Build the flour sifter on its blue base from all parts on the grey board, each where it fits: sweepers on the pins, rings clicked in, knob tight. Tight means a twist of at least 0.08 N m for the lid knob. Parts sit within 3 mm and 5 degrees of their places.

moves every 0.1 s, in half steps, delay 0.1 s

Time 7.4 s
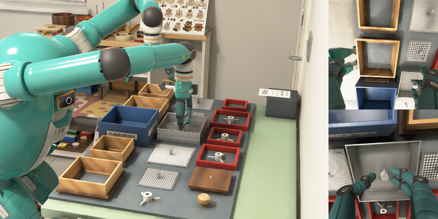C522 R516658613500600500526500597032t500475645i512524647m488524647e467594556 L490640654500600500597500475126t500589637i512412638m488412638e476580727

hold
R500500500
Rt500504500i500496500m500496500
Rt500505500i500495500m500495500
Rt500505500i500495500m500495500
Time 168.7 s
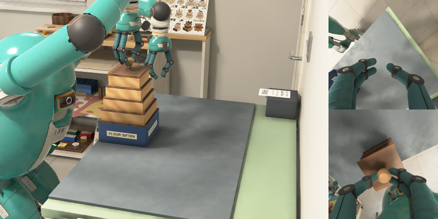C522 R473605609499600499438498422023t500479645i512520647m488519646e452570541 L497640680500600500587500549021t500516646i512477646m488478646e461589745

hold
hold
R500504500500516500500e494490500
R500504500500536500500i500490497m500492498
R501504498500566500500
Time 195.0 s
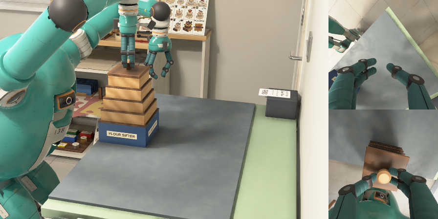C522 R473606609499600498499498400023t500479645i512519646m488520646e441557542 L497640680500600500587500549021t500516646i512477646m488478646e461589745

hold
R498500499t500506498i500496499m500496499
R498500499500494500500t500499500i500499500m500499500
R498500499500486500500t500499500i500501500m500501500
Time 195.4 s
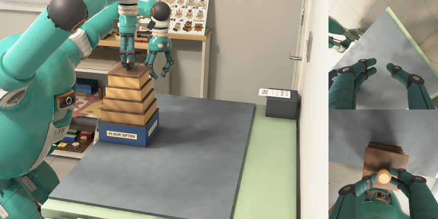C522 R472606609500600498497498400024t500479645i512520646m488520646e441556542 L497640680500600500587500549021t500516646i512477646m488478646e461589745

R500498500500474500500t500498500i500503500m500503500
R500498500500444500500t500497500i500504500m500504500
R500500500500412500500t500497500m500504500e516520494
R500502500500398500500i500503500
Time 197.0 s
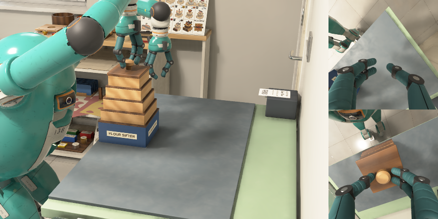C522 R472606609500600501548499588035t500473646i512526646m488526647e452571539 L497640680500600500587500549021t500516646i512477646m488478646e461589745

R500500500500394500500e500500500
R500500500501394498500e500500500
R500500500501396498500e504504501
R502500501500394500500e499498502
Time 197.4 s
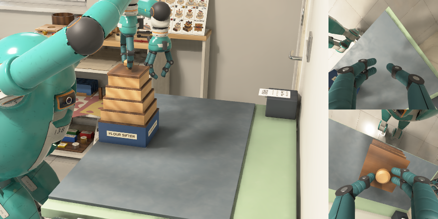C522 R472606609500600502472498596035t500473646i512526646m488526647e452571539 L497640680500600500587500549021t500516646i512477646m488478646e461589745

R502500501500394500500e501498504
R500500500500394500500e501498504
R500500500500392500500e499496504
R500500500500394500500e501498504
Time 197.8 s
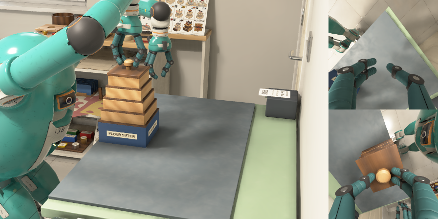C522 R473606609498600501412498548035t500473646i512526646m488526647e452571540 L497640680500600500587500549021t500516646i512477646m488478646e461589745

R499500502500394500500e499496504
R499500502501394498500e503502505
R499500502501400498500e499498502
R500502500500438500500
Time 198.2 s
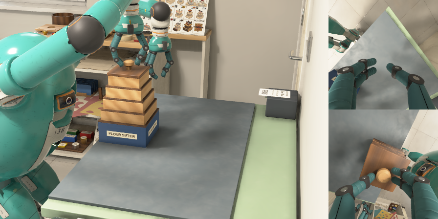C522 R473606609498600500404498472035t500473646i512526646m488526647e452570540 L497640680500600500587500549021t500516646i512477646m488478646e461589745

R500500500500476500500e496492501
hold
hold
Rt500505500i500496500m500496500
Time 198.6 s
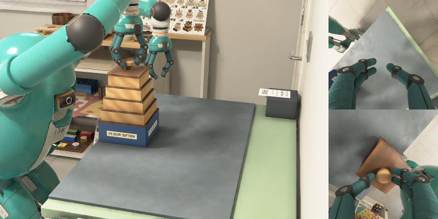C522 R473606609498600499411498454035t500473646i512526646m488526647e451569541 L497640680500600500587500549021t500516646i512477646m488478646e461589745

Ri500495500m500495500
Rt500505500m500495500
Rt500505500i500495500m500495500
Rt500501500i500495500m500495500
Rt500502499i500499500m500499500
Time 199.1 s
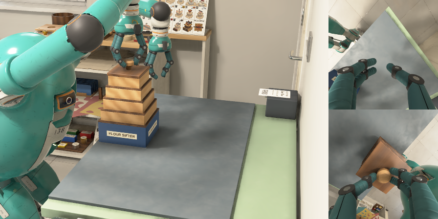C522 R472606609498600499411498455026t500477646i512521647m488520647e451569541 L497640680500600500587500549021t500516646i512477646m488478646e461589745

Rt500506498i500497499m500497499
Rt500512496i500494498m500494498
R500500500500504500500t500514495i500491497m500492497
R500500500500518500500m500491497
R500500500500536500500i500490497
R500502500500564500500
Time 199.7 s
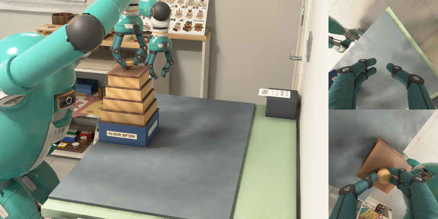C522 R473606609498600499407498463023t500479645i512521647m488519646e451569541 L497640680500600500587500549021t500516646i512477646m488478646e461589745

R502502499500590500500e480476496
R502502499500602500500
R500500500500604500500e475470499
R500502500500604500500
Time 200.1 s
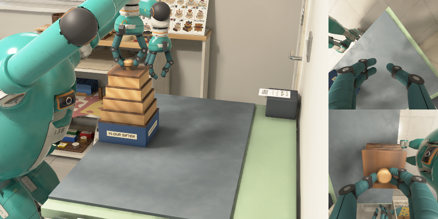C522 R473606609498600500404498527023t500480645i512521647m488519646e448565540 L497640680500600500587500549021t500516646i512477646m488478646e461589745

R501502498500604500500e475472501
R501500498500604500500e484482499
R500502500500604500500e494494498
R500502500500604500500e501502496
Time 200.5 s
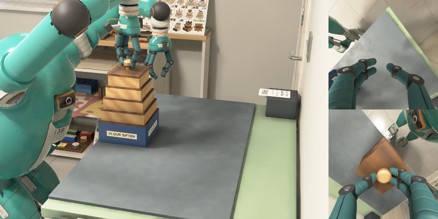C522 R473606609499600501450499587023t500480645i512521647m488519646e443560540 L497640680500600500587500549021t500516646i512477646m488478646e461589745

R500500500500602500500e503504497
R500500500500602500500
R500502500500604500500e498500499
R500502500500604500500e500502500
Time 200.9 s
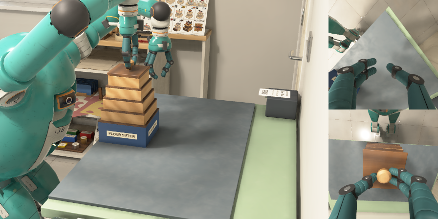C522 R473606608500600501524499597023t500480645i512521647m488519646e443560540 L497640680500600500587500549021t500516646i512477646m488478646e461588745

R500500500500604500500e502502501
R500500500500606500500e502500501
R498502501500604500500
R498502501500604500500e501500502
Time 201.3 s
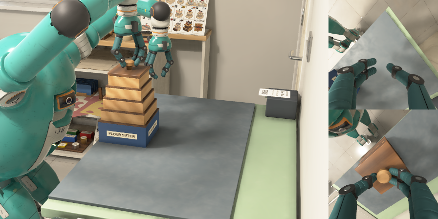C522 R473607608501600500584499553023t500480645i512521647m488519646e443560539 L497640680500600500587500549021t500516646i512477646m488478646e461589745

R499500502500598500500
R500500500502560501500
R500500500500522500500
hold
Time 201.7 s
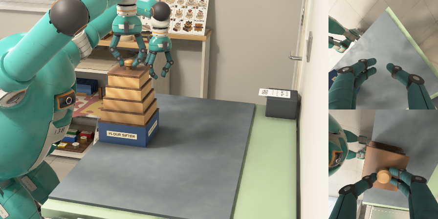C522 R472607609502600500600498501023t500480645i512520647m488519646e442559540 L497640680500600500587500549021t500516646i512477646m488478646e461589745

hold
R500502500500534500500e509510498
R500502500500566500500
R500502500500574500500e501500502
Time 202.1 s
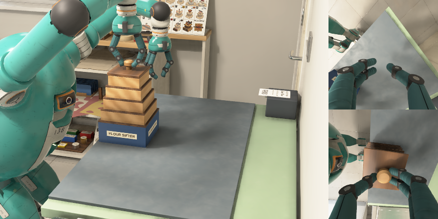C522 R472607609501600499599498484023t500480645i512520647m488519646e443559540 L497640680500600500587500549021t500516646i512477646m488478646e461589745

R501502502500570500500e501500502
R501502502500564500500
R500502500500558500500e499500502
R502500501502550501500e504506499
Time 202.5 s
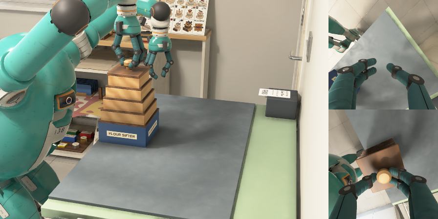C522 R472607609501600498579498439023t500480645i512520647m488519646e443559541 L497640680500600500587500549021t500516646i512477646m488478646e461589745

R502500501500542500500
R500500500500536500500
R498500499500530500500
R498500499500518500500t500512496m500489496
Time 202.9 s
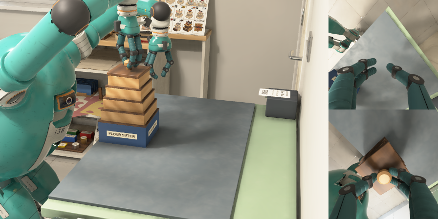C522 R472607609501600498558498419023t500480645i512520646m488520647e443559541 L497640680500600500587500549021t500516646i512477646m488478646e461589745

hold
hold
R499500502500494500500
R501500502500490500500
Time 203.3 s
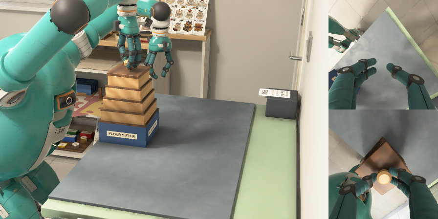C522 R472607609501600498555498416023t500480645i512520646m488520646e442558541 L497640680500600500587500549021t500516646i512477646m488478646e461589745

hold
R499500502500498500500
R498500499
R499500498
hold
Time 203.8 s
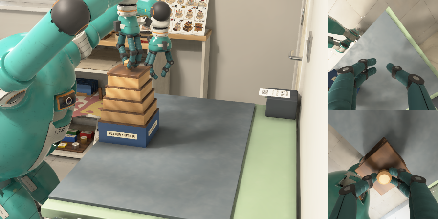C522 R472607609501600498558498419023t500480645i512520646m488520646e443559541 L497640680500600500587500549021t500516646i512477646m488478646e461589745

hold
R501500498
hold
Rt500509498i500493498m500492498
Rt500503499i500498499m500497499
Rt500499500i500501500m500501500
Rt500498500i500502500m500502500
Rt500497500i500503500m500503500
Rt500496500i500504500m500504500
Rt500488500i500512500m500512500
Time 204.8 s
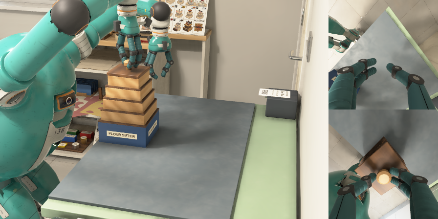C522 R472607609501600498558498419029t500476646i512522647m488523647e443559541 L497640680500600500587500549021t500516646i512477646m488478646e461589745

Rm500510500
hold
hold
hold
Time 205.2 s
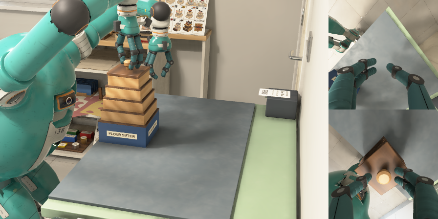C522 R472607609501600498558498419051t500465646i512534647m488534647e443559541 L497640680500600500587500549021t500516646i512477646m488478646e461589745

R500498500
R500494500
R500480500
R499464498
R495448490
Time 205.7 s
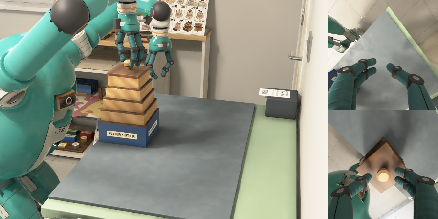C522 R472604609501600498558498419052t500465646i512534647m488534647e443558541 L497640680500600500587500549021t500516646i512477646m488478646e461589745

R490440478
R479458450
R468484424
R461498412e454510422
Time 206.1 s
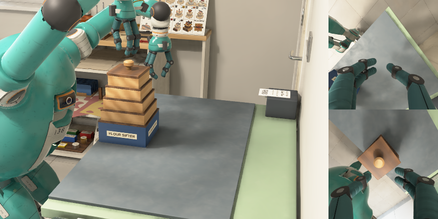C522 R469594601501600498558498419052t500465646i512534647m488534647e438556538 L497640680500600500587500549021t500516646i512477646m488478646e461589745

R460500409e448512422
R459500411e446518426
R459502411e445524430
R461502412
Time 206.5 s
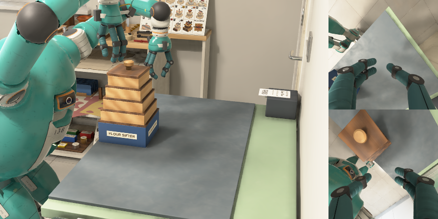C522 R460594582501600499558498419052t500465646i512534647m488534647e428559521 L497640680500600500587500549021t500516646i512477646m488478646e461589745

R463500419
R472500438
R483500460
R493500481
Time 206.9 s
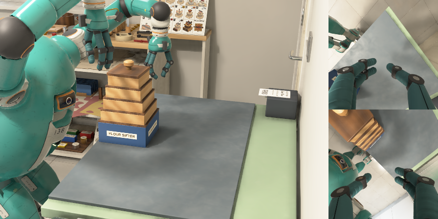C522 R454594566501600499558498419052t500465646i512534647m488534647e417565509 L497640680500600500587500549021t500516646i512477646m488478646e461589745

R498500493
hold
hold
hold
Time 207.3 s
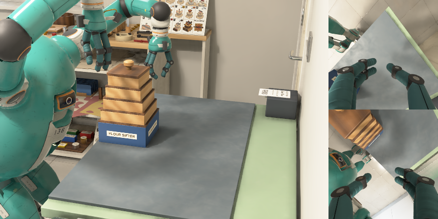C522 R453594565501600498558498419052t500465646i512534647m488534647e415566508 L497640680500600500587500549021t500516646i512477646m488478646e461589745

hold
hold
hold
hold
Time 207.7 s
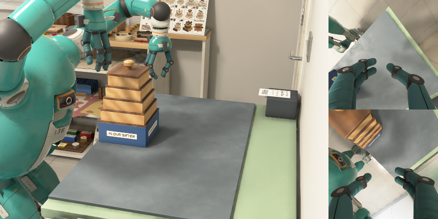C522 R453594565501600498558498419052t500465646i512534647m488534647e415566508 L497640680500600500587500549021t500516646i512477646m488478646e461589745

hold
hold
hold
hold
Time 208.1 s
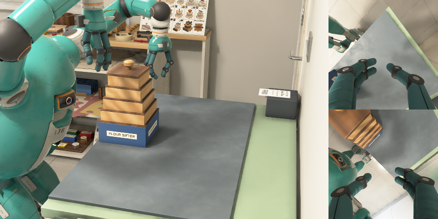C522 R453594565501600498558498419052t500465646i512534647m488534647e415566508 L497640680500600500587500549021t500516646i512477646m488478646e461589745

done
